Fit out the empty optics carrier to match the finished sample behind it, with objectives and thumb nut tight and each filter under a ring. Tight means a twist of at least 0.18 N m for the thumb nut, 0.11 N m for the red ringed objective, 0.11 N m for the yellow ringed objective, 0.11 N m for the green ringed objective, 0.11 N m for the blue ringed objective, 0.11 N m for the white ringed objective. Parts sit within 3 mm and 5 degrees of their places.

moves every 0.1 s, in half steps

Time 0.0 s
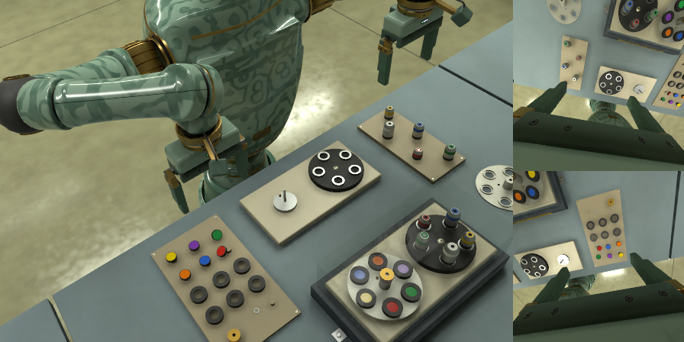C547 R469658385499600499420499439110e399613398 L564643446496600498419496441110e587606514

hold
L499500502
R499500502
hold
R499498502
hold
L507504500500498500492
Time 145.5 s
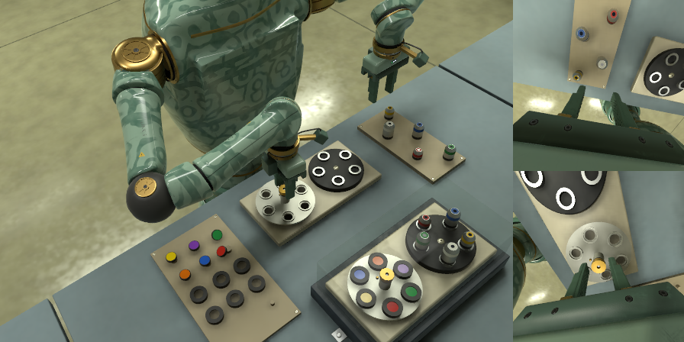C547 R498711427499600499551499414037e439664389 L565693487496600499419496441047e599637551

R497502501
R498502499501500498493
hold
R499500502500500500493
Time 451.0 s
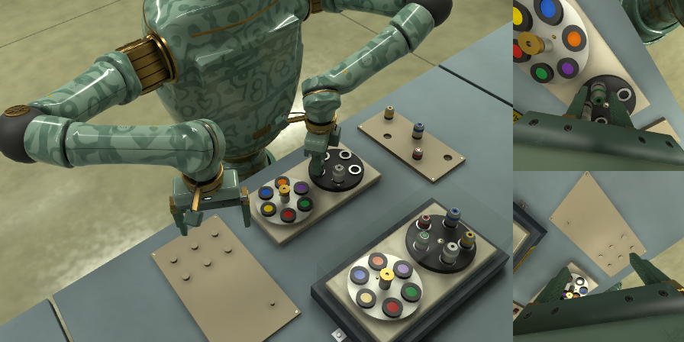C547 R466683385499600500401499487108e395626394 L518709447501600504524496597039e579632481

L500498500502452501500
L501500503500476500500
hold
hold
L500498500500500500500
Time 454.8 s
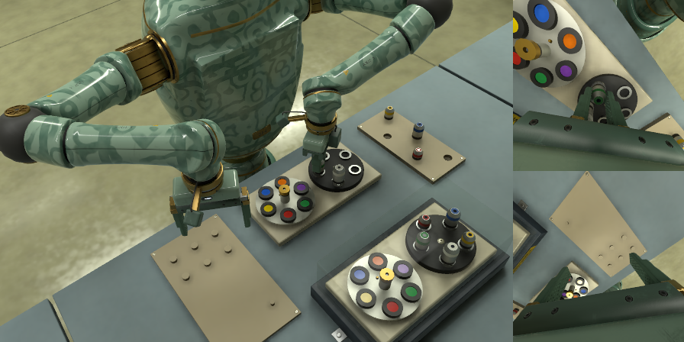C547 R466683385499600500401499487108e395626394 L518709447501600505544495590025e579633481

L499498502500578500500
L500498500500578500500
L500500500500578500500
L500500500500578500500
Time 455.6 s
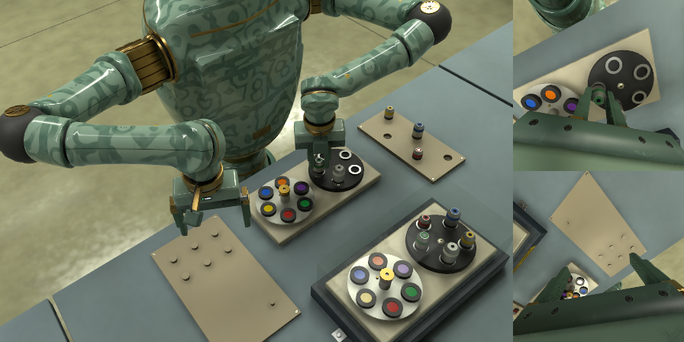C547 R466683385499600500401499487108e395626394 L520709449504600500600496492025e581643482

L500500500499580502500
L500500500500580500500
L500500500500578500500
L499500502499578502500
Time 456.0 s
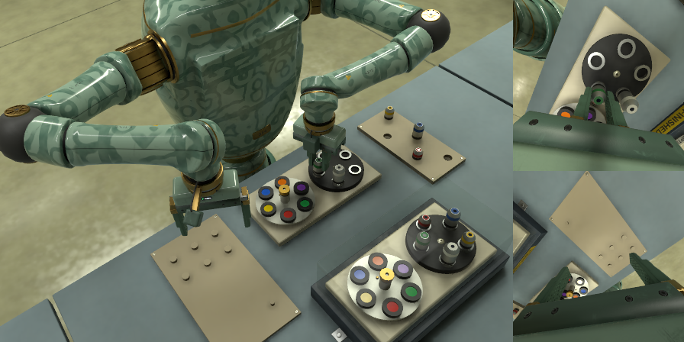C547 R466683385499600500401499487108e395626394 L521709449504600498578496437025e582648483

L499498502499578502500
L499498502500578500500
L499498502500580500500
L499498502499580502500
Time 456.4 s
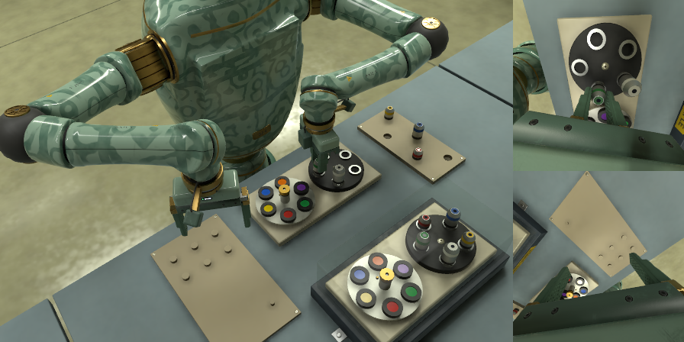C547 R466683385499600500401499487108e395626394 L523710448502600496529496404025e582653484

L499498502499578502500
L499498502500564500500
L500498500500534500500
hold
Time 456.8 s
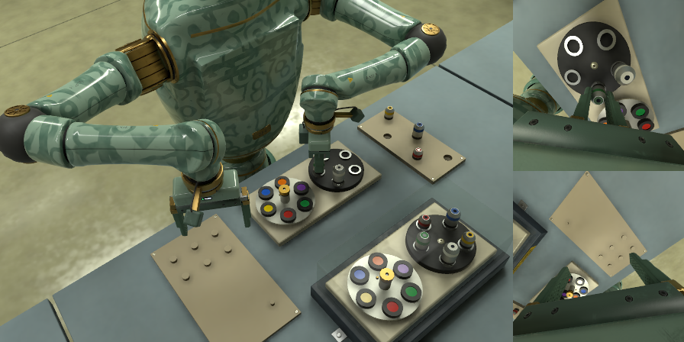C547 R466683385499600500401499487108e395626394 L523710447500600496492496400025e582658484

hold
hold
L500500500500500500514
hold
hold
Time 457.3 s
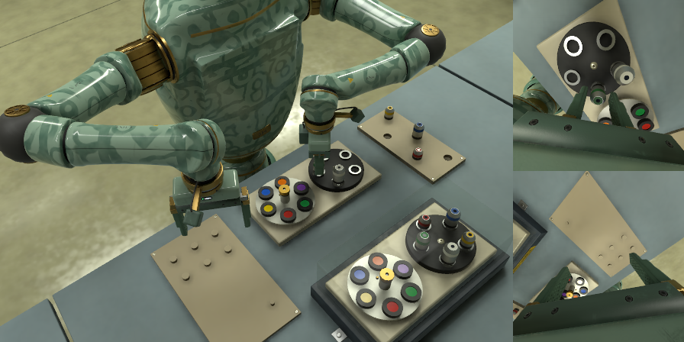C547 R466683385499600500401499487108e395626394 L523710447500600496492496400039e582658485

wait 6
L499498502
hold
hold
L500500500500498500500
L500500500500476500500
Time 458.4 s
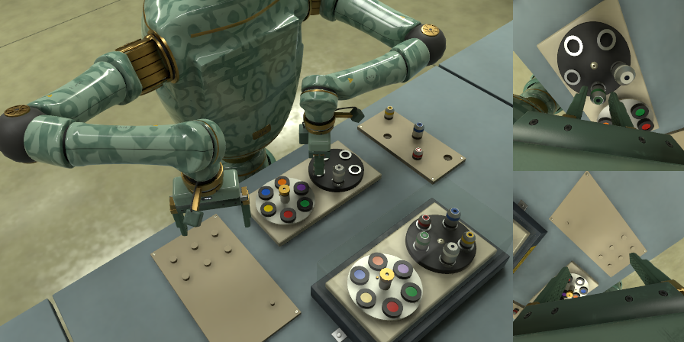C547 R466683385499600500401499487108e395626394 L523710447500600496495496400039e582658485

L499498502500452500500
L499498502500442500500
L501500503500440500500
L502498501500438500500
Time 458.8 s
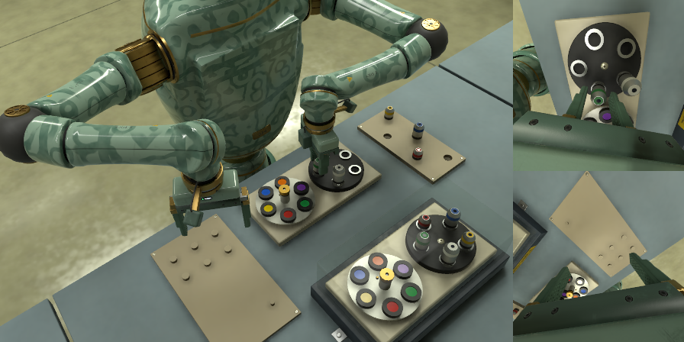C547 R466683385499600500401499487108e395626394 L523710449502600496538496408039e582654484

L500498500500438500500
L500498500500438500500
L499500502500440500500
L499500502500440500500
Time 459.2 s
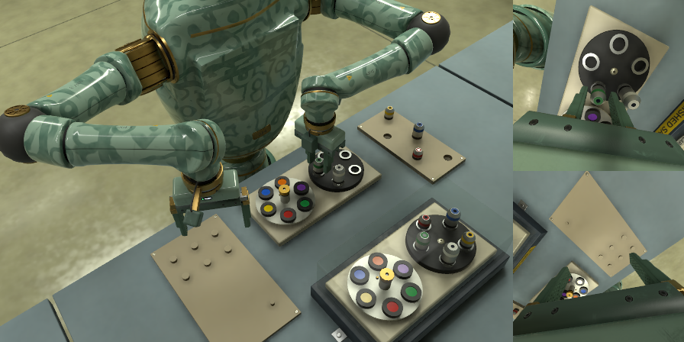C547 R466683385499600500401499487108e395626394 L522710449503600498575496434039e582650483

L499498502500440500500
L500498500500440500500
L500498500500438500500
L500500500500438500500
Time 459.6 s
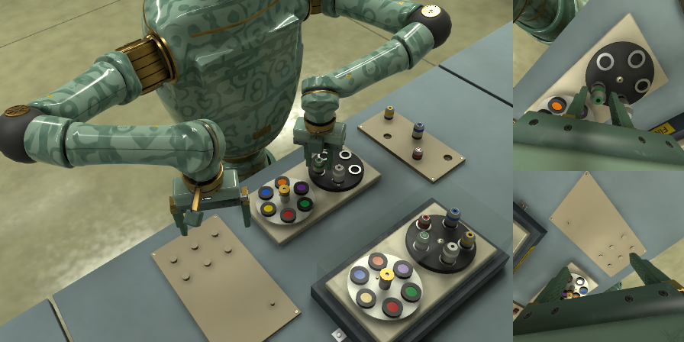C547 R466683385499600500401499487108e395626394 L521709449504600499597496475039e582646483

L499500502500440500500
L499498502500440500500
L499498502500438500500
L499500502501438498500
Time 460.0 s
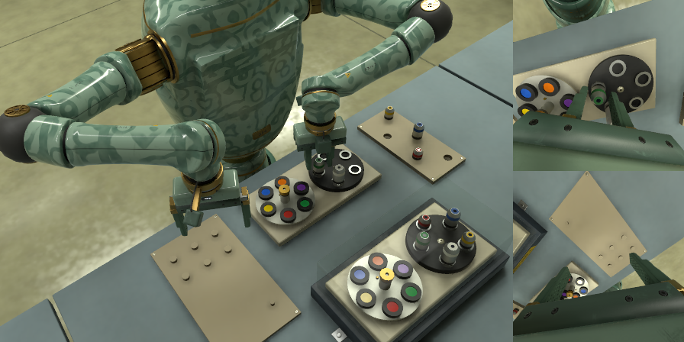C547 R466683385499600500401499487108e395626394 L519710449504600501598496522039e581642482

L500498500500440500500
L500498500500440500500
L500500500500438500500
L499500502500438500500
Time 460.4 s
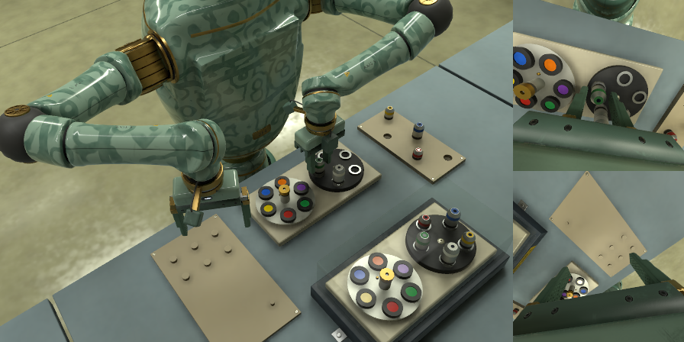C547 R466683385499600500401499487108e395626394 L518710448503600503577496563039e580638482

L499498502500440500500
L499498502500440500500
L500498500500440500500
L500500500502440501500
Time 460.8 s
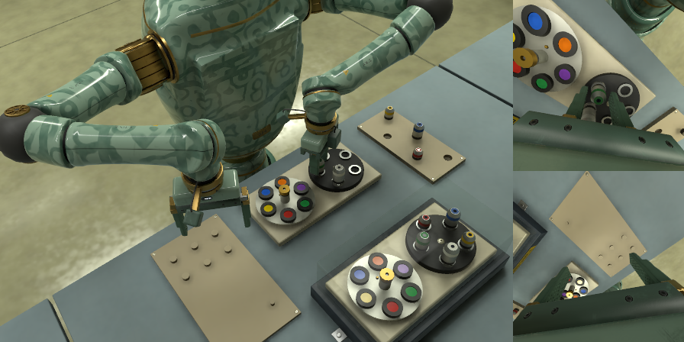C547 R466683385499600500401499487108e395626394 L518709447501600504541496591039e579634482

L499500502502438501500
L499498502500442500500
L500498500500462500500
hold
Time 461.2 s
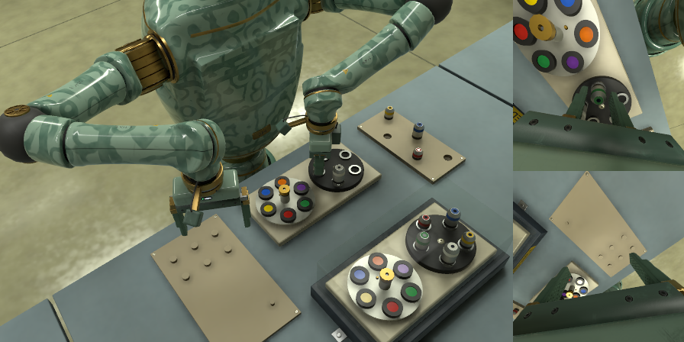C547 R466683385499600500401499487108e395626394 L518710446499600505508495600039e579630481

hold
hold
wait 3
L499500502500500500493
hold
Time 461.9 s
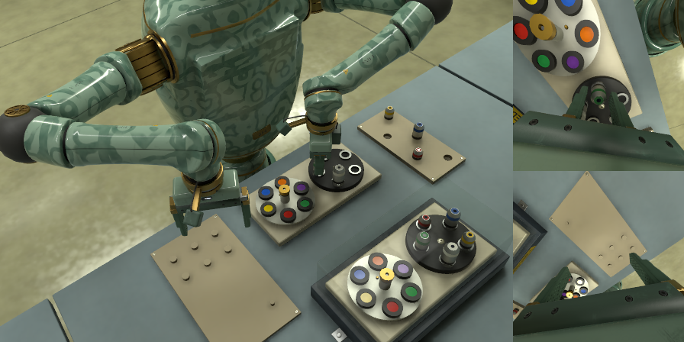C547 R466683385499600500401499487108e395626394 L518710446499600505508495600034e578630481

L499498502500500500493
hold
L500498500498500499493
L500500500
